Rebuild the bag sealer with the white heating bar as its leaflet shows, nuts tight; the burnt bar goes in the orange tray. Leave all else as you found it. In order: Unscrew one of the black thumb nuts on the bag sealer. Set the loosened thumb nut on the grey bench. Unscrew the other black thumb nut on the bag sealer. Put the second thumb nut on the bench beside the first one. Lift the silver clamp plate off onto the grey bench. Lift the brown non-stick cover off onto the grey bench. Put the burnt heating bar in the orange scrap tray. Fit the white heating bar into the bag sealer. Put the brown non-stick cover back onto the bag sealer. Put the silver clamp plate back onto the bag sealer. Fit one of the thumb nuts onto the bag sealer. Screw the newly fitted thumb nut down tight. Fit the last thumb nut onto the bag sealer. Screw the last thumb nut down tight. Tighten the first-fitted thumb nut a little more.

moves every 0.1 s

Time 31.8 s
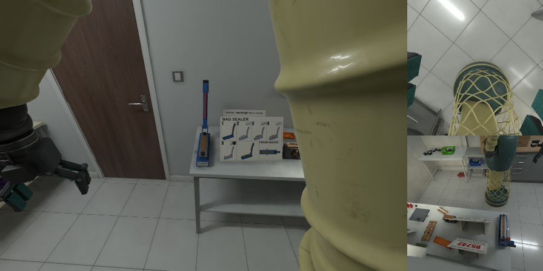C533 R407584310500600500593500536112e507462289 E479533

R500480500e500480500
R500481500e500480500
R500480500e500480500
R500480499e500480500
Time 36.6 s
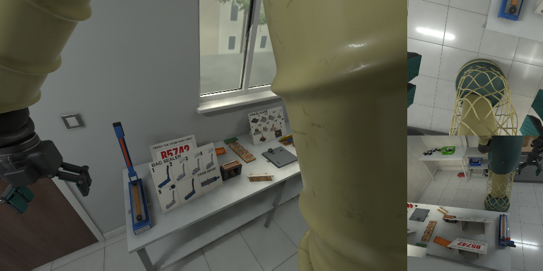C533 R407585310500600500593500536112e508463287 E479533

B563500506
B561501506
B557501505
B550500502
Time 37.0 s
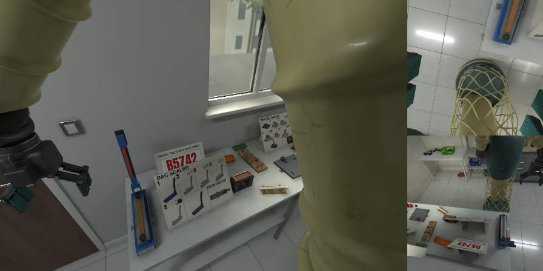C533 R407585310500600500593500536112e507463289 E479533

B543500502
B532500503
B520500502
B509500500
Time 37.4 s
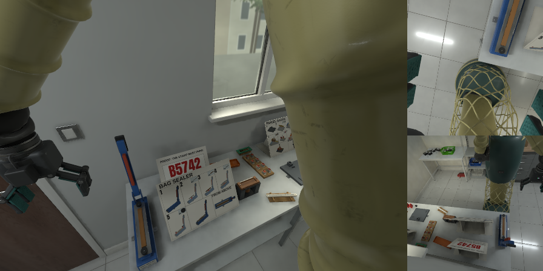C534 R407586310500600500593500536112e507463288 E479533

hold
hold
hold
hold
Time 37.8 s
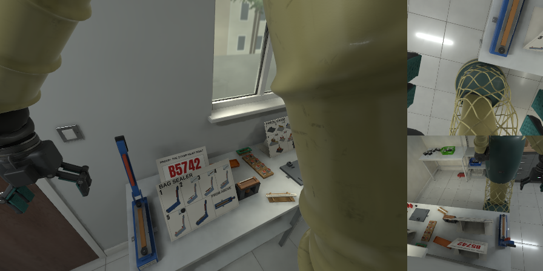C533 R407585310500600500593500536112e506463289 E479533

hold
hold
hold
hold
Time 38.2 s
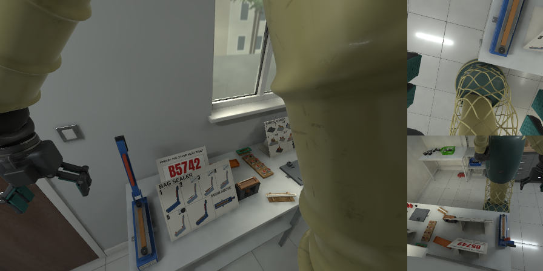C533 R407585310500600500593500536112e506463289 E479533

hold
E502502
E515517
E535541
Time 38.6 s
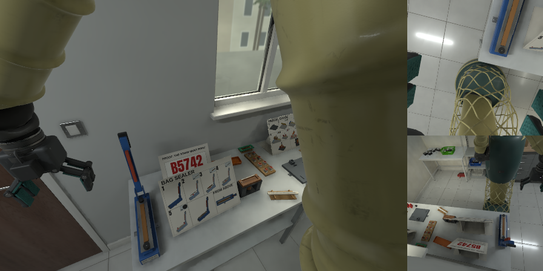C535 R410584313500600500594500534112e508462289 E480535

E552561
E552561
E536542
hold
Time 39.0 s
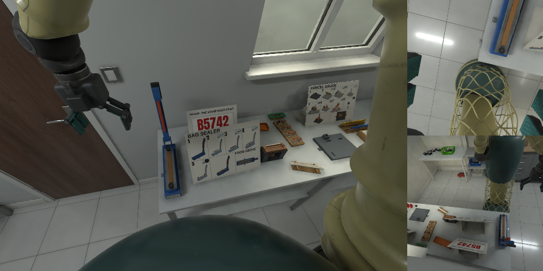C549 R428579331500600500599500515112e520457288 E492548

hold
hold
hold
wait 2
R503509500e504503511
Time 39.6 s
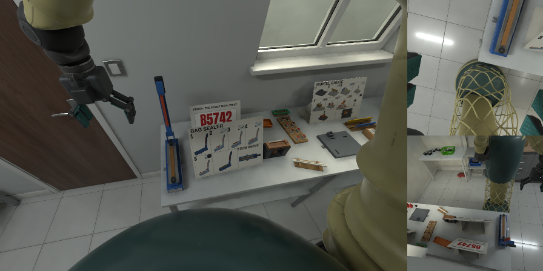C549 R430579332500600500599500513112e521457288 E492549

R508519501e508507521
R512531503500499500500e504509521
R515540504500498500484
R517548503
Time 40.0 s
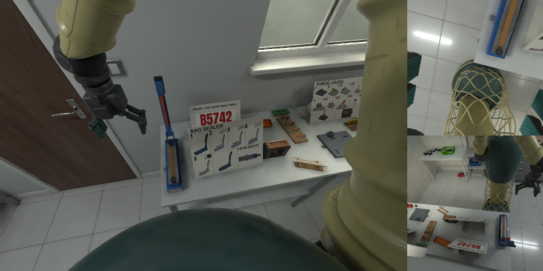C550 R435594333500600500599500515108e522460296 E492549

R519552503500499500464
R521553504500499500500e487514519
R521552506501499500481e486515520
R520552506501499500500e482517519
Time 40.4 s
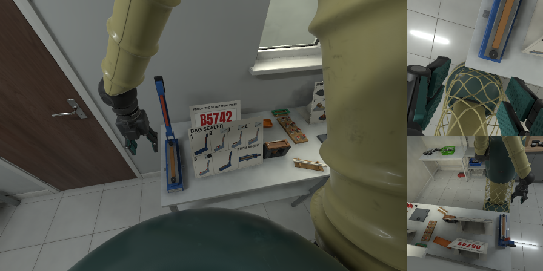C550 R443615335500600500599500516064e516466305 E492549

R519553504500499500486e477519519
R518554503500498500500e475522519
R519553504e476524519
R518549504e483526523
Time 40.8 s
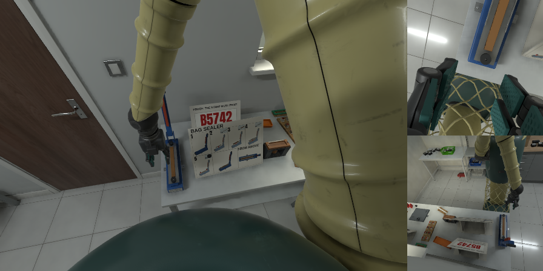C550 R453641337500600500598500518050e507476314 E492549

R515542504e486525522
R511532503501499500500e490520517
R508521502e495514513
R504510501
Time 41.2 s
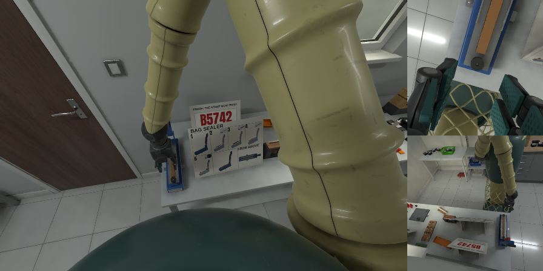C550 R457654339500600500598500519050e503485323 E492549

hold
hold
hold
R500510498500500500503
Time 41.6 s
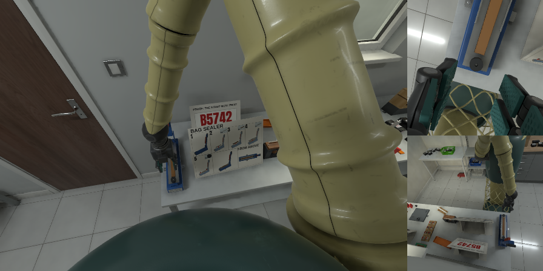C550 R457654339500600500598500519050e502486323 E492549

R501518498e490513508
R501514499e501512513
R500504500500500500496e512507514
Re518506515
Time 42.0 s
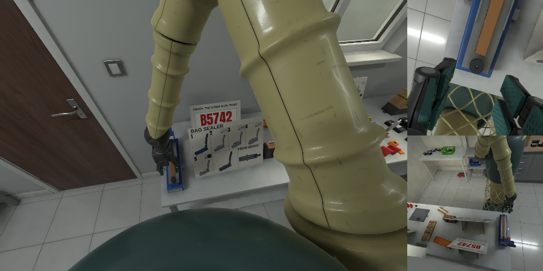C550 R458659338500600500598500519052e503490328 E492549

Re520507517
Re521509518
Re523510519
Re525513521
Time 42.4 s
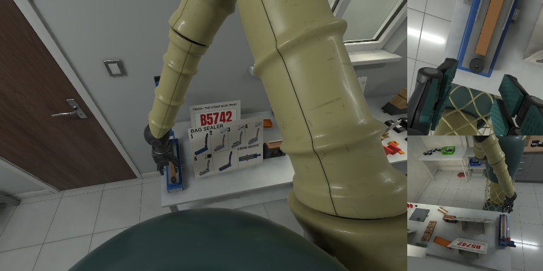C550 R458659338500600500598500519049e512494336 E492549

Re527514522
R501504499500500500490e523517522
R501521498e507525520
R501539497500501500493e484529515
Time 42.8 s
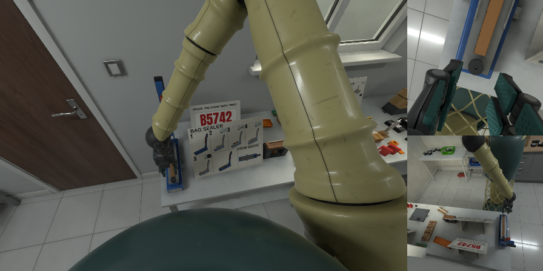C550 R458665338500600500598500519037e519502345 E492549

R500544497e471528508
R500539498e469523504
R501530498e475518502
R502522500e481513500
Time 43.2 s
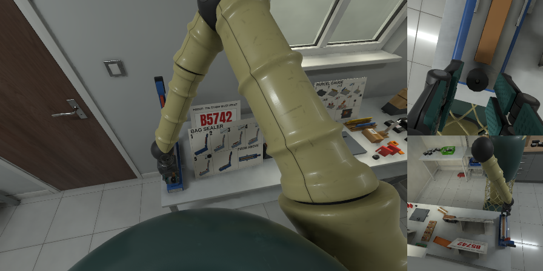C550 R458681337500600500598500518037e509513348 E492549

R501517500e487510499
R501512500e490507499
R500506499e494503500
hold
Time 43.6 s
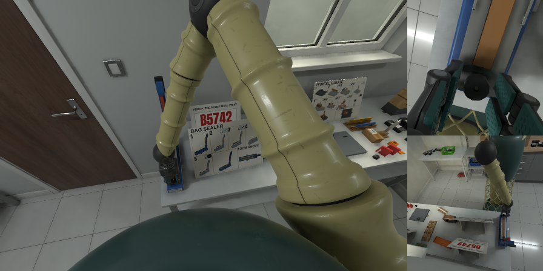C550 R458685337500600500598500518037e504517348 E492549

hold
hold
R500500501
R501500502500500500478
hold
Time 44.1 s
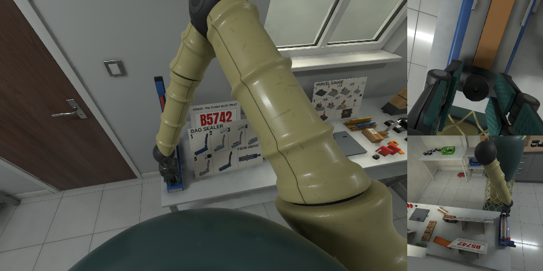C550 R459685337500600500598500518037e504517348 E492549

hold
hold
R500499500500496500500
R500499500500478500500
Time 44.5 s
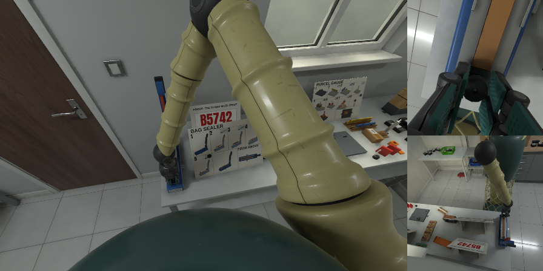C550 R459685338500600500598500520022e505517349 E492549

R501499500500459500490e516508510
R501499500500450500500e520510512
R501499500500448500500e518509511
R501499500500448500500e515508509
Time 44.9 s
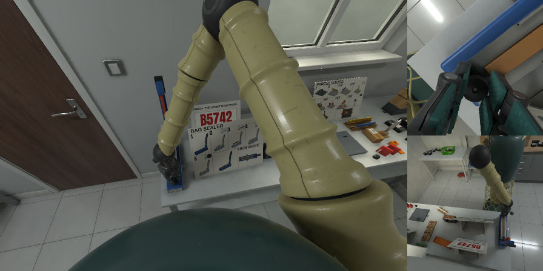C550 R459685337500600500563500578022e512520353 E492549

R501499500500448500500e513507508
R501499500500448500500e512506507
R501499500500448500500e510506506
R501499500500448500500e509505505
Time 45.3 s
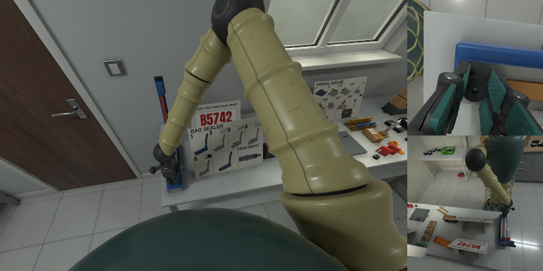C550 R459685337500600500489500599022e516524356 E492549

R501500499500448500500e508505504
R501500500500448500500e508504504
R501500500500448500500e507504504
R501500500500448500500e506504503
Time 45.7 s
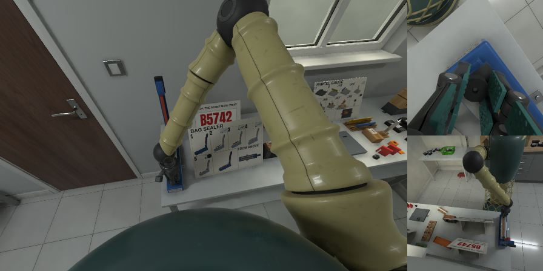C550 R459685338500600500422500562022e520526358 E492549

R501500500500449500500e505503503
R501500500500449500500e505503503
R501500500500449500500e505503502
R501500500500448500500e504503502
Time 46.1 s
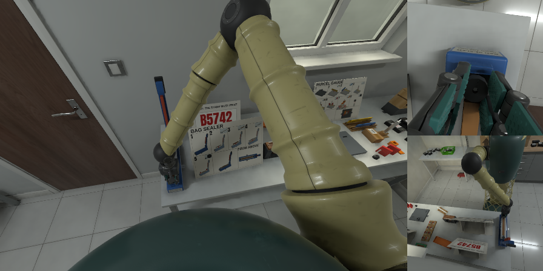C550 R459685338500600500400500499022e522527359 E492549

R501500500500448500500e503503502
R501500500500448500500e503502502
R501500500500448500500e504502501
R502500500500448500500e503502501
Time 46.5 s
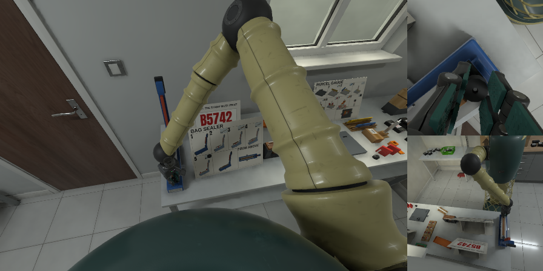C550 R459685338500600500437500422022e523528359 E492549

R502500500500448500500e503502502
R502500500500449500500e503502502
R502500500500452500500e502502501
R501500500500470500500e501501500
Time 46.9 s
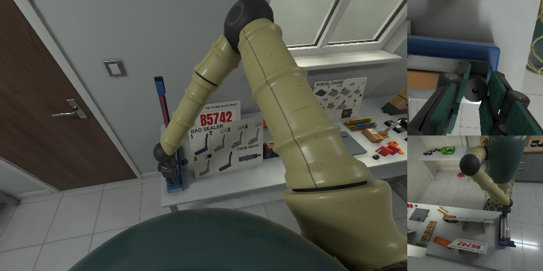C550 R459685338500600500499500400022e524529360 E492549

R501500500500489500514
R501500500500498500513
hold
hold
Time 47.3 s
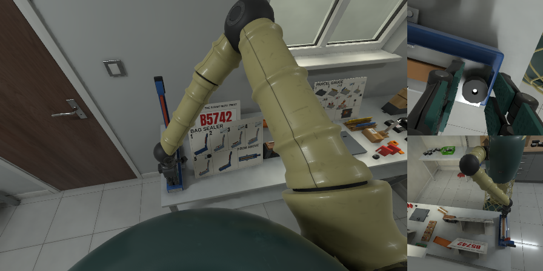C550 R459685338500600500518500402035e524529360 E492549

hold
hold
R501500500500521500500
R501500500500542500500e498499499
R500500499500550499500e499500500
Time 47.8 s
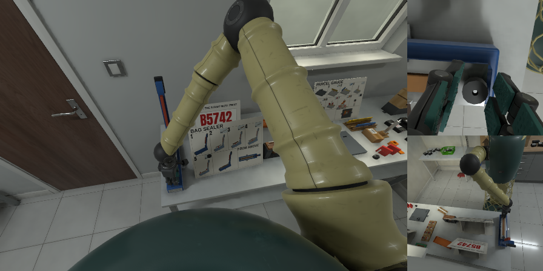C550 R459685338500600500487500401035e524528360 E492549

R500500499500552500500e499500499
R500500500500552500500e498498499
R500499500500550500500e498498499
R500499500500550500500e497498498
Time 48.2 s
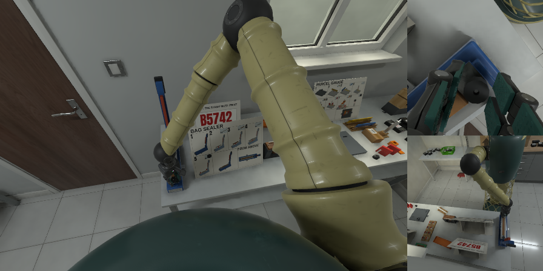C550 R459685338500600500421500438035e523528359 E492549

R500500500500550500500e497498498
R500500500500549500500e496498498
R500500500500550500500e496497498
R499500500500550500500e496497498
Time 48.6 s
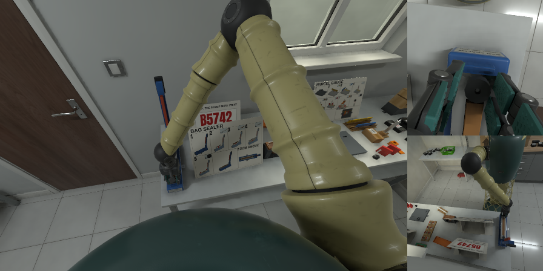C550 R459685338500600500400500509035e522527359 E492549

R499500500500550500500e496497498
R500500500500549500500e495497497
R500500500500549500500e495496497
R500500500500549500500e495497497
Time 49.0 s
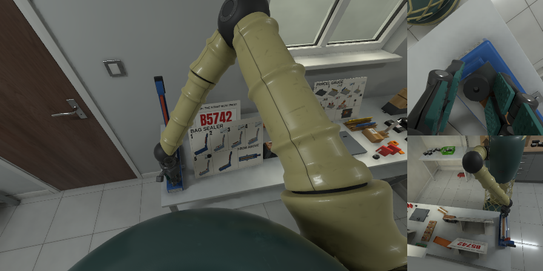C550 R459685338500600500433500574035e520525358 E492549

R500500500500550500500e494496497
R500500500500550500500e493496496
R500499500500550500500e493495496
R500499499500550500500e492495495
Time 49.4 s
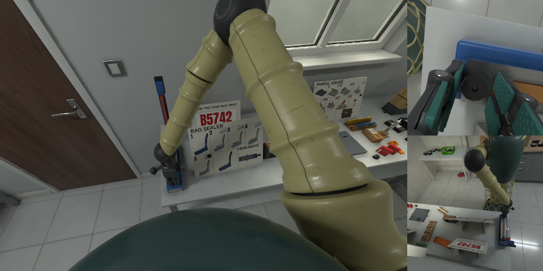C550 R459685338499600500503500600035e517523356 E492549

R500499499500550500500e491494495
R500500499499551500500
R500500500499552500500
R499501500500552500500e487493492
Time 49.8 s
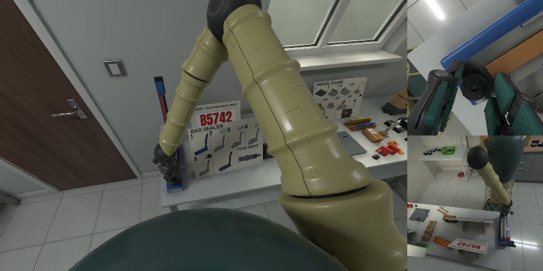C550 R459686338499600500572501570035e512521353 E492549

R499500500500552499500e486493491
R500499500500552500500e485492489
R500499500500552500500e482490488
R500500499500552500500e479490486
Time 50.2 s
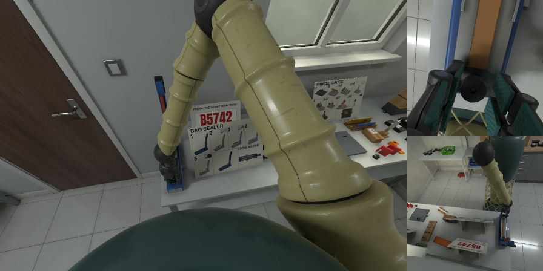C550 R459685338500600500600500508035e505517349 E492549

R500500500500554500500e475489482
R500500499500555500500e472489479
R499499500500551500500e473489479
R500499500500532500500e483494487
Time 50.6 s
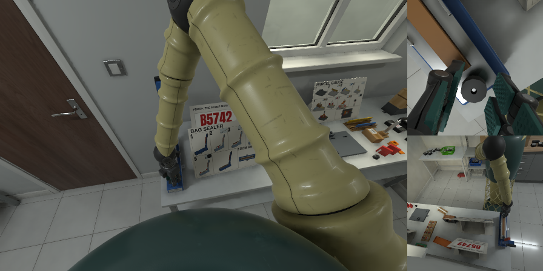C550 R459685337500600500568500427035e494512340 E492549

Re494498496
hold
R500501500500500500484
hold
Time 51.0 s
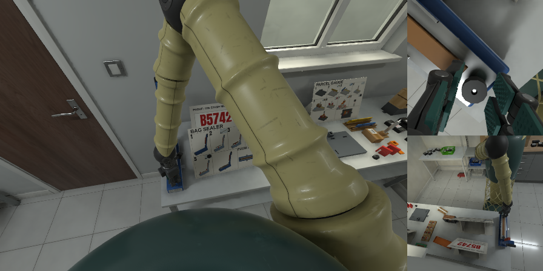C550 R459686338500600500561500421033e492512339 E492549

hold
hold
hold
R500499499500500500492
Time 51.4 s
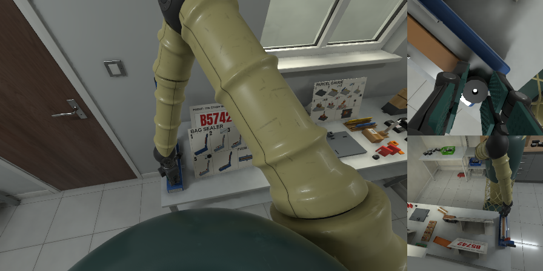C550 R459686338500600501561501421025e492512339 E492549

hold
hold
R501499499500477500500
R501499499500453500504e530510521
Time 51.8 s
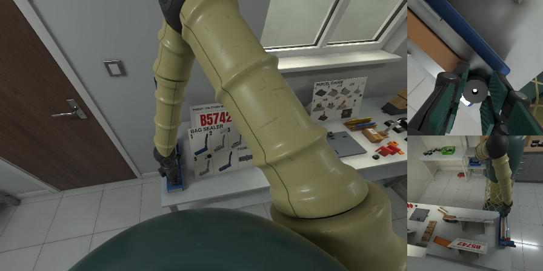C550 R459686338500600501564501423024e493513340 E492549

R501499499499445500500e536513526
R501499499499445500500e533514524
R501499499500446500500e529513520
R502499500500446500500e525512516
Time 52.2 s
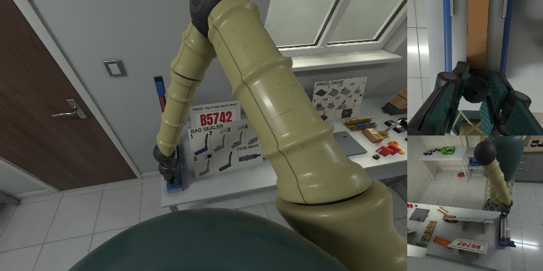C550 R459685338500600501600500503025e506518349 E492549

R502499500500447500500e521510513
R502499500500447500500e518509511
R502500500500448500500e516508509
R502500500500447499500e513507508
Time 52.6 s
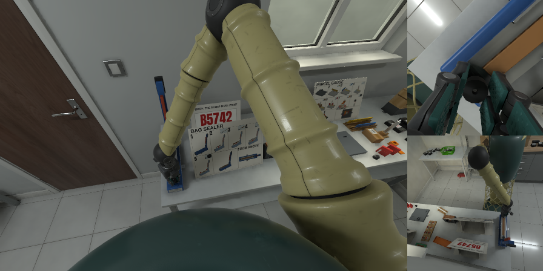C550 R459685338499600500568500573025e513521354 E492549

R502500500500447499500e512507507
R503500500500447499500e510506506
R503500500500448500500e508505505
R503500500500449500500e507504504
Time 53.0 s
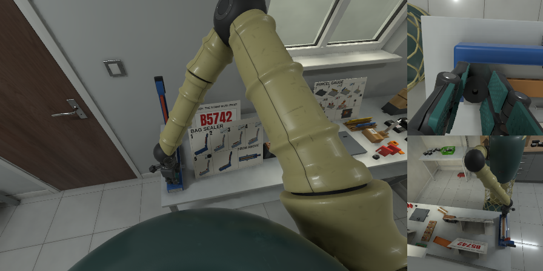C550 R459685337499600500496500600024e518524357 E492549

R502500500500450499500e506505503
R502500500500449499500e506505503
R502500500500449500504e505504503
R502500500500449500500e505504503
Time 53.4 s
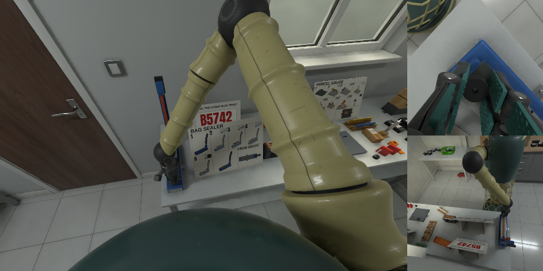C550 R459685337500600499429500570023e520526358 E492549

R502500500500450500500e505504503
R502500500500450500500e504503502
R502500500501450500500e503503502
R502500500501449500500e503503502
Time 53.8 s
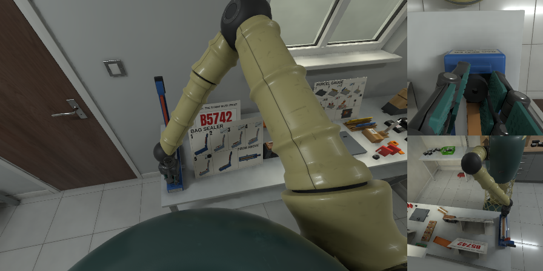C550 R459685338500600500400500503023e522527359 E492549

R502500500500449500500e503503502
R502500500500450499500e503503501
R502500500500450499500e503503501
R502500500500449500500e503502501
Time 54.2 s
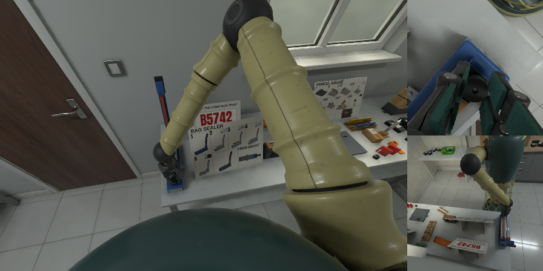C550 R459685337500600500419500441023e523528360 E492549

R502500500500449500500e502501501
R502500500500449499500e503502501
R502500501500450499500e503502501
R501500501500453500500e501501501
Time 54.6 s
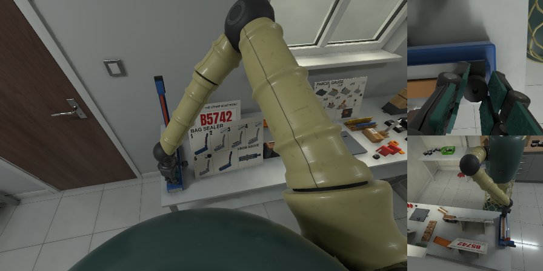C550 R459685337500600500491500400023e524528360 E492549

R501500501500471500500e500501501
R501500501500489500514e501501501
R501500501500497500512
hold
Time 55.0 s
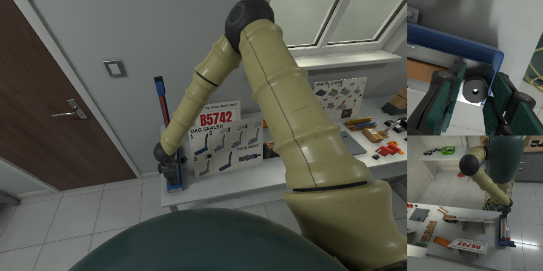C550 R459685338500600500517500402037e525529360 E492549

hold
R500500499
hold
R500500500
